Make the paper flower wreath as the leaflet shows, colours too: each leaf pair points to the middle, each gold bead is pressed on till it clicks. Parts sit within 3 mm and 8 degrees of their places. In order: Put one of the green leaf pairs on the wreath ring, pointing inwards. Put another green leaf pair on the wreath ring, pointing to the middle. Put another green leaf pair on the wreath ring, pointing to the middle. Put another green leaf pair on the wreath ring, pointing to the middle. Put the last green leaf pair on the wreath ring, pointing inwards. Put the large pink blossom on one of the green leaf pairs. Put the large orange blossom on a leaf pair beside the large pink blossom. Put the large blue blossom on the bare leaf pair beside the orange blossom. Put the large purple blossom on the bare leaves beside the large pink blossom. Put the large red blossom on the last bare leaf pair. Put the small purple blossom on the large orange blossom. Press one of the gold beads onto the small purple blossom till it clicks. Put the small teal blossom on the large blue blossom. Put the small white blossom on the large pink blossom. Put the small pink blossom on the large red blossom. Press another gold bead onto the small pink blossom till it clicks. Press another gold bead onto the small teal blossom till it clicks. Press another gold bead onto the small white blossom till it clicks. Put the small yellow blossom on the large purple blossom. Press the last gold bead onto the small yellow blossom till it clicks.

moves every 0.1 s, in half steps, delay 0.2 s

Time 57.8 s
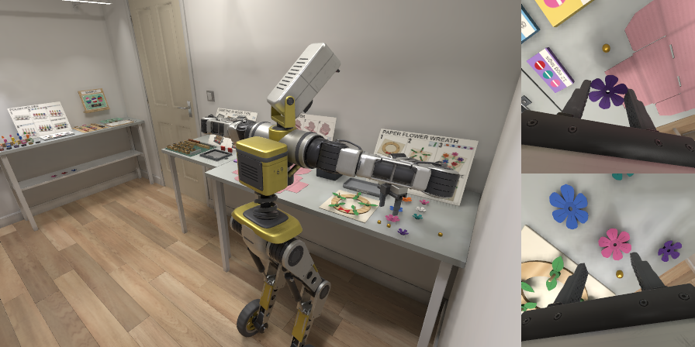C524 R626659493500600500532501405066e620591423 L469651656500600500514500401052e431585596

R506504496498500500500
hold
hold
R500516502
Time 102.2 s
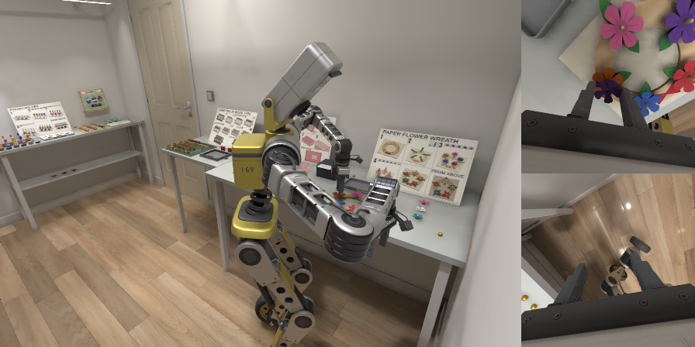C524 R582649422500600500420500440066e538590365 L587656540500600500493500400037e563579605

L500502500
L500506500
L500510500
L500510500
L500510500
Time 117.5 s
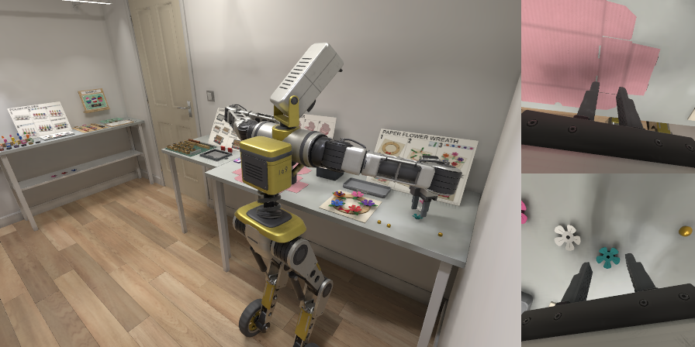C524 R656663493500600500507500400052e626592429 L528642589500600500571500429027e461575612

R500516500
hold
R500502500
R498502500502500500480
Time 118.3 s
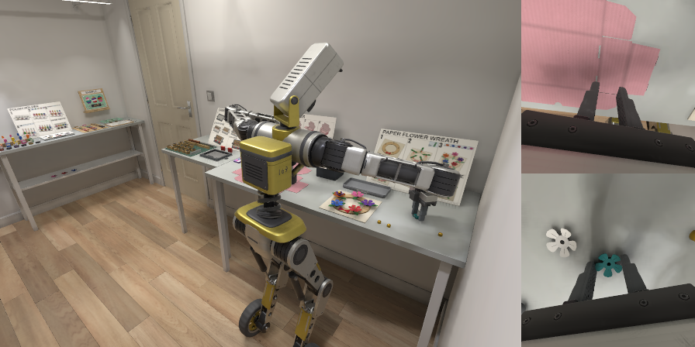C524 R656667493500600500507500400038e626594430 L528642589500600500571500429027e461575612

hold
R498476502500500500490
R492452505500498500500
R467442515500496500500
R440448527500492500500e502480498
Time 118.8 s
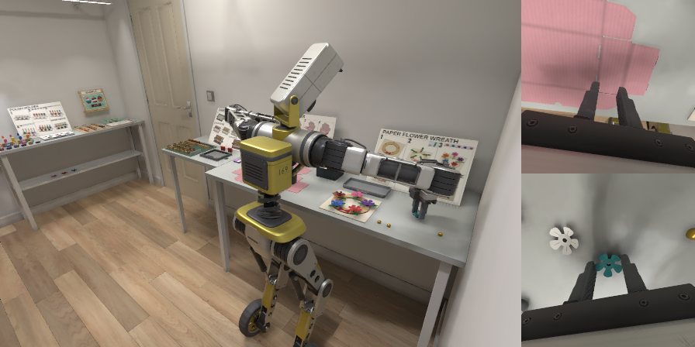C524 R656664493500600500507500400038e626593430 L528642589500600500571500429027e461575612

R419466537500486500500
R405486542500484500500
R399496543500482502500
R399500543500482502500
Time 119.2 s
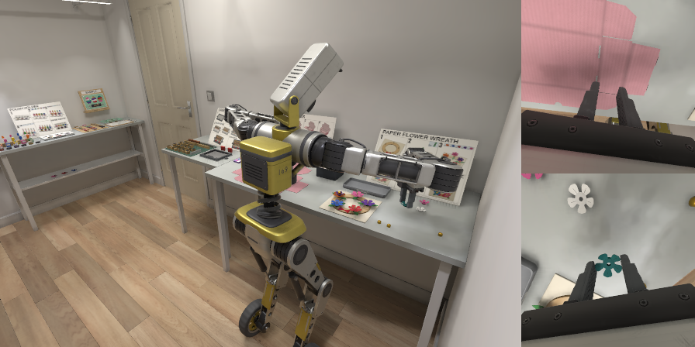C524 R642655500501600500515500401037e626590429 L528642589500600500571500429027e461576612

R397500543500482500500
R397500539500482500500
R397500537500482502500
R397502535500482502500
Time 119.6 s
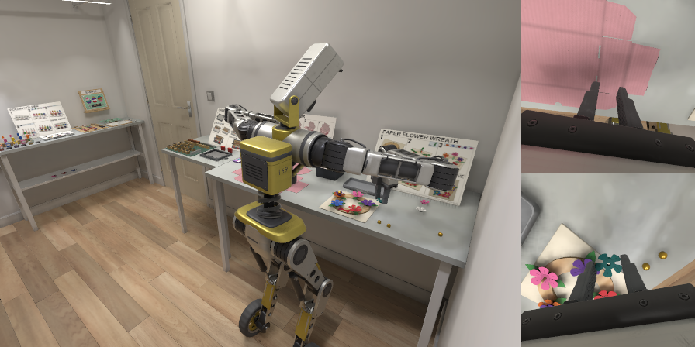C524 R619654509501600500528500404037e628592436 L528642589500600500571500429027e461576612

R395502535500482500500e511514577
R396500533500482500500
R406500528500482502500
R416504523500482502500
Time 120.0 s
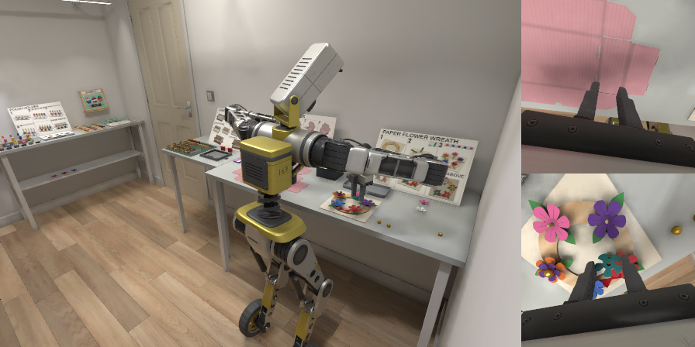C524 R596654516501600500541500409037e631596450 L528642589500600500571500429027e461575612

R437508517500486500500
R459510511500492500500
R480508506500496502500
hold
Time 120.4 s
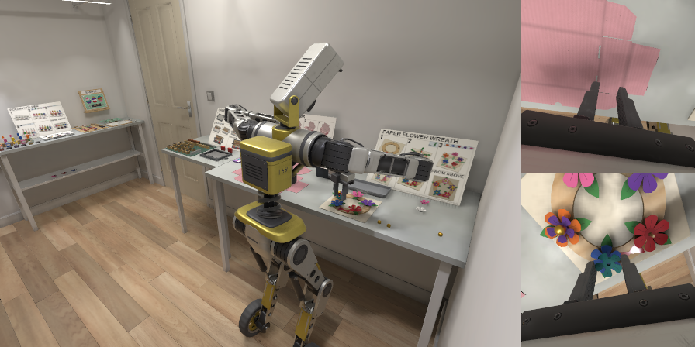C524 R580656521501600500551500414037e629600467 L528642589500600500571500429027e461575612

R500500500
hold
R500500500
R500504500
R498508500
R498510500
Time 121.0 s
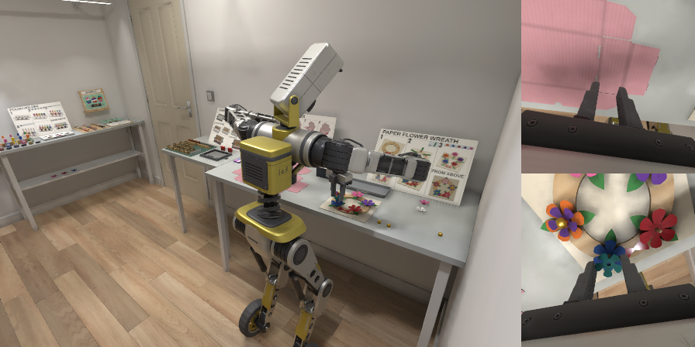C524 R578656521500600500552500415037e629601469 L528642589500600500571500429027e461575612

R500510500
R502510500
R500510500
R500508500
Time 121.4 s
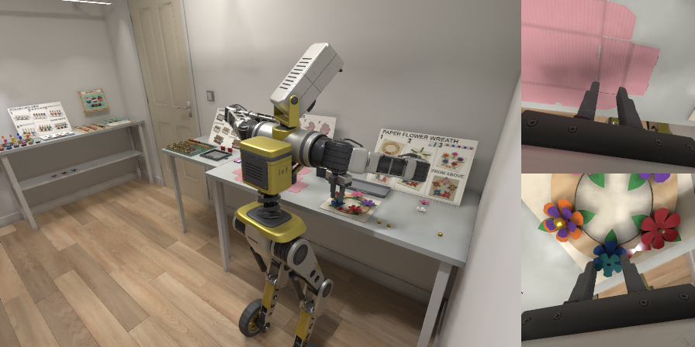C524 R578658521500600500552500415037e629602469 L528642589500600500571500429027e461575612

R498508500
R498510500
R498510500500500500515
hold
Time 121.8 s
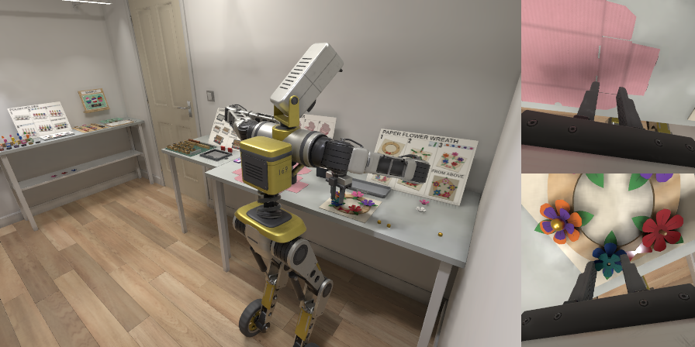C524 R578660521500600500552500415037e628603469 L528642589500600500571500429027e461575612

hold
hold
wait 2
R512484499
R526470496
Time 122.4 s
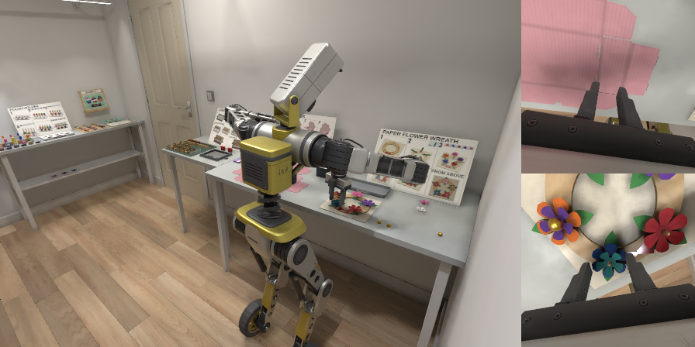C524 R578661521500600500552500415052e628604469 L528642589500600500571500429027e461575612

R551472492500502500500
R577484487500504500500
R593494484500508500500
R599498482500510500500
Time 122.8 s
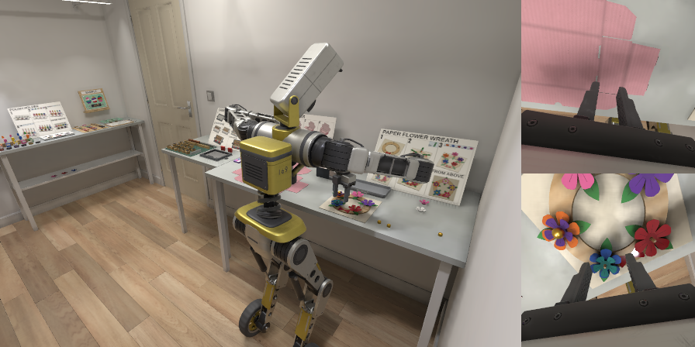C524 R584657520500600500552500414052e630600464 L528642589500600500571500429027e461575612

R599498482500512500500
R599500484500512500500
R599500484498510498500
R601500483500510498500
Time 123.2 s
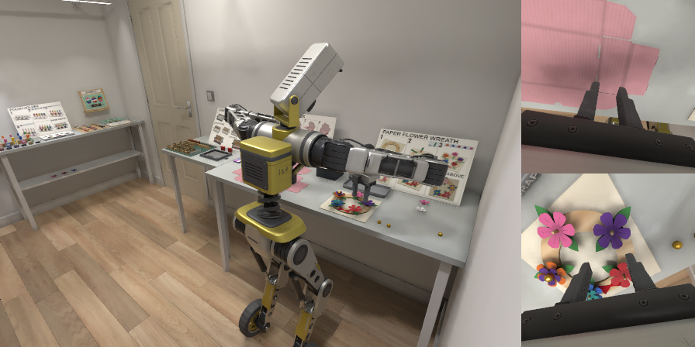C524 R605656517500600501545501411052e630595449 L528642589500600500571500429027e461576612

R599500484500510500500
R599500482500512500500
R599500484500512498500
R599500484500510498500
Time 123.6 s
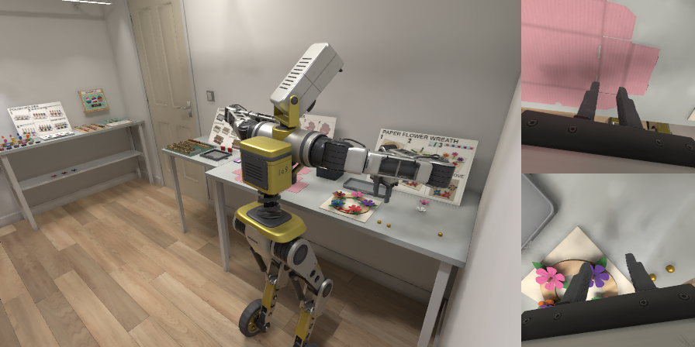C524 R627656513500600500538500408052e629593441 L528642589500600500571500429027e461576612

R599500484500510500500
R597502484500512500500
R589506484500512498500
R575512488500510498500
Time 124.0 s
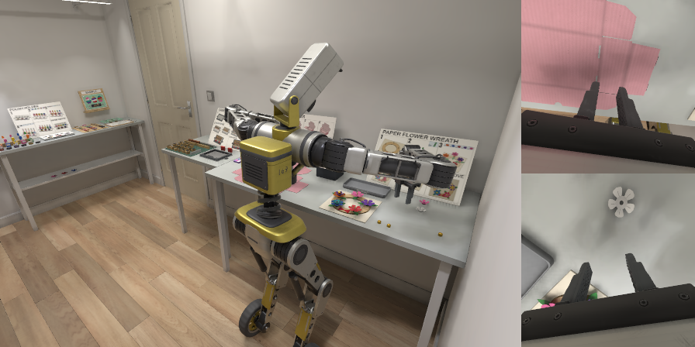C524 R649656509499600500531500405052e629592440 L528642589500600500571500429027e461575612

R551520492500508498500
R530524495
R512516499500502498500
hold
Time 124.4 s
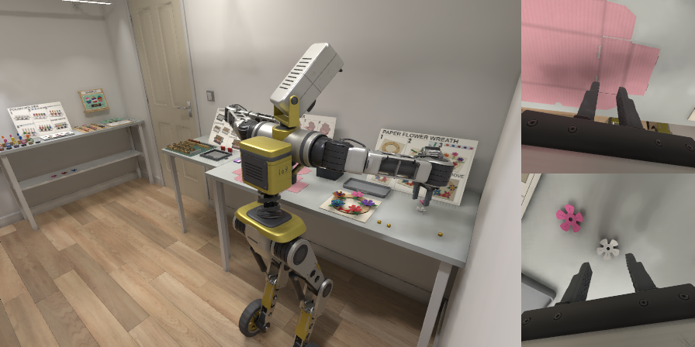C524 R665658507500600500523500403052e630593444 L528642589500600500571500429027e461575612

hold
hold
R500514500
R500528502e501502506
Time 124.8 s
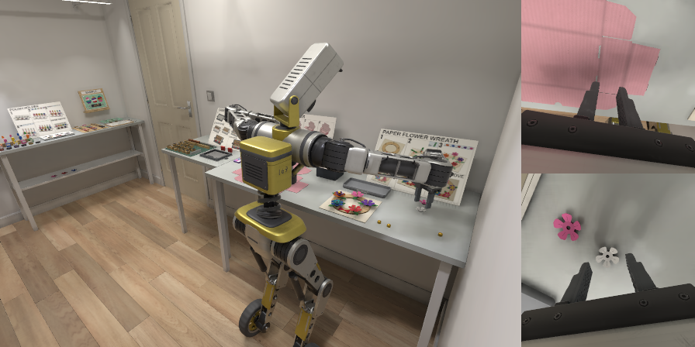C524 R667660506500600500522500402052e630594445 L528642589500600500571500429027e461575612

R498530502
R498522502
R500516500
R500510500
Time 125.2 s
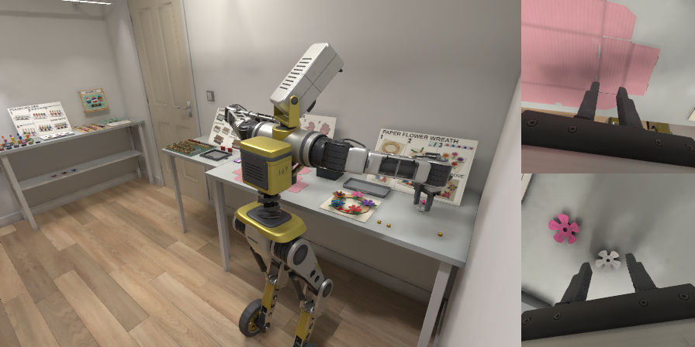C524 R667665507500600500522500402052e630595446 L528642589500600500571500429027e461576612

hold
hold
R500498500500500500479
hold
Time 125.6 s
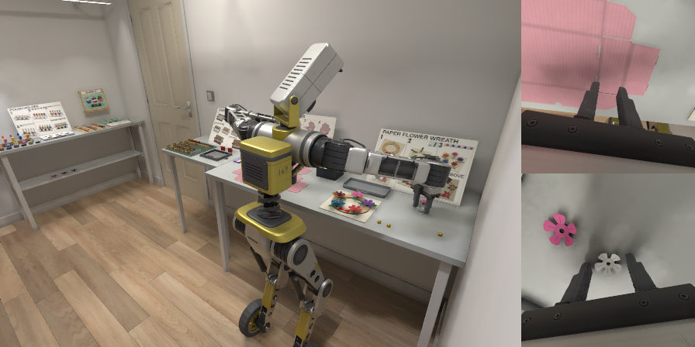C524 R667667507500600500522500402052e630596447 L528642589500600500571500429027e461576612

hold
hold
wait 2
R500478500500500500490
R494456502
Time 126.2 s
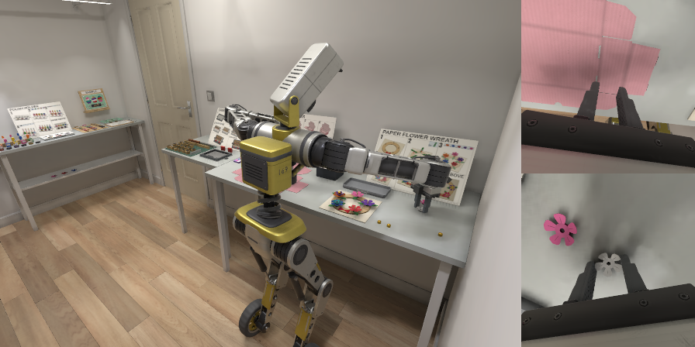C524 R667667507500600500522500402038e630595447 L528642589500600500571500429027e461576612

R471444516500496500500
R446446531500492502500
R427464540500490502500
R414484547500488500500
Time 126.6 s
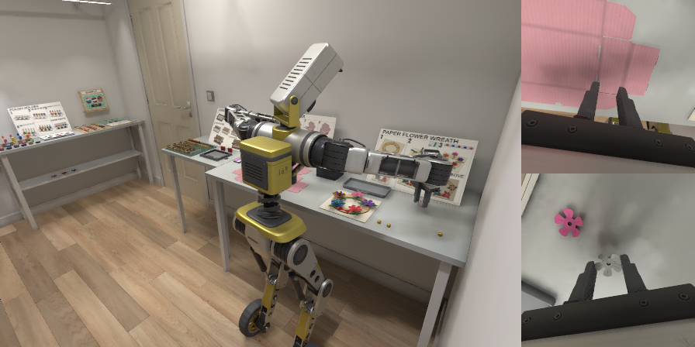C524 R664659508501600500523500403037e630593445 L528642589500600500571500429027e461576612

R408496552500486500500
R406500552500486502500
R406500550500486502500
R406500550500484500500
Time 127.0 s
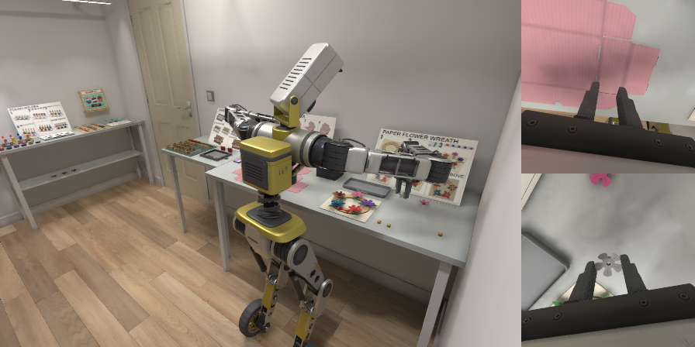C524 R646654518501600500532500405037e631592448 L528642589500600500571500429027e461576612

R408500552500484500500
R410502552500486502500
R416502547500486502500
R427504540500486500500
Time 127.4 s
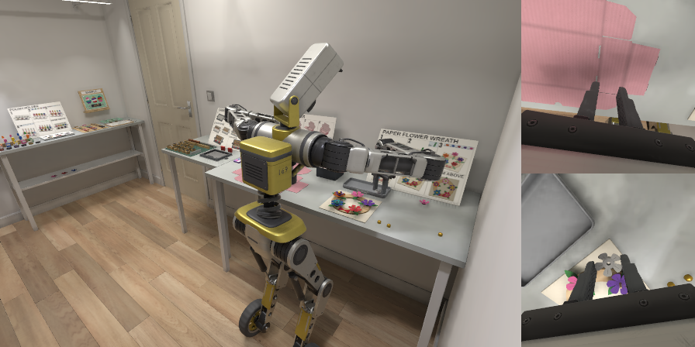C524 R626654529501600500543500409037e631594457 L528642589500600500571500429027e461576612

R446508529500488500500
R463510519500492500500
R483506509
R494502504
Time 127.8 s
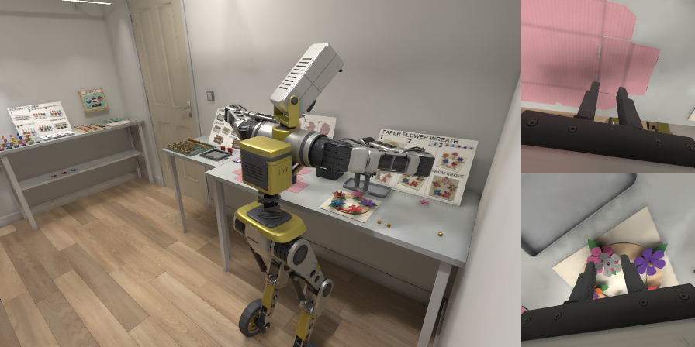C524 R610655538500600500551500414037e630596469 L528642589500600500571500429027e461576612

R500500500500500502500
hold
R502500500
hold
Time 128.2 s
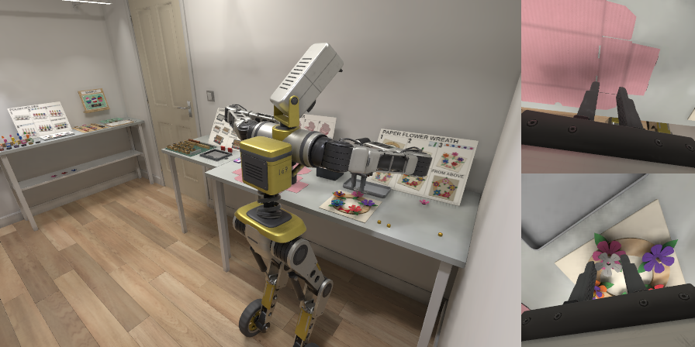C524 R607656539500600500553500415037e630597470 L528642589500600500571500429027e461576612

R500506500e500496502
R500510498
R500510500
R500510500
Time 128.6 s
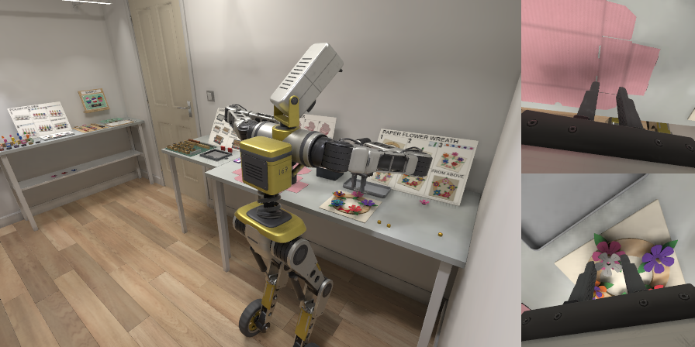C524 R608656539500600500553500415037e630596470 L528642589500600500571500429027e461576612

R500508500
R500508500
R500510500
R500510500
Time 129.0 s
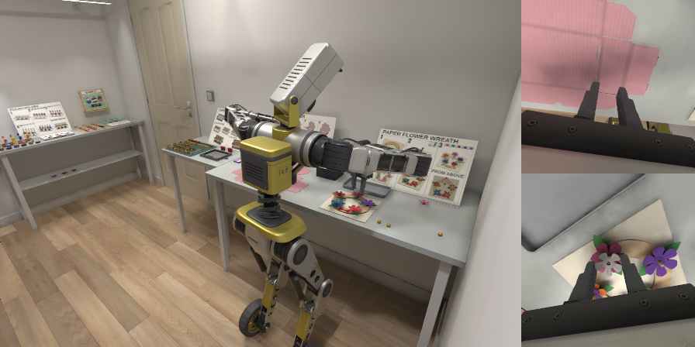C524 R608658539500600500553500415037e630597470 L528642589500600500571500429027e461575612

R500508500
R500508500500500498515
hold
hold
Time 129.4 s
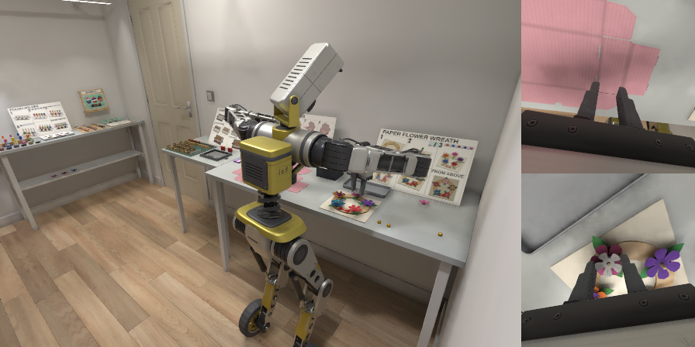C524 R608660539500600500553500415037e629598470 L528642589500600500571500429027e461575612

hold
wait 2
R512484497
R528470494500502500500
R557472485500504500500
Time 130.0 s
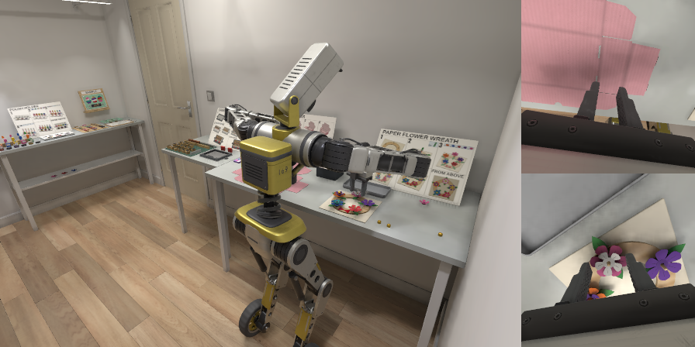C524 R608661539500600500553500415052e629598471 L528642589500600500571500429027e461575612

R585484479500508502500
R600494476500512500500
R604500475500514500500
R606500475500514500500
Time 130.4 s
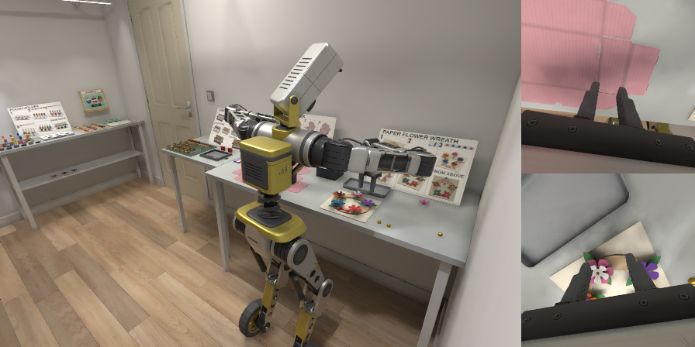C524 R619656536500600500550500413052e631595465 L528642589500600500571500429027e461575612

R606500473500516500500
R604500473500516498500
R604500475500516498500
R606500475500516500500
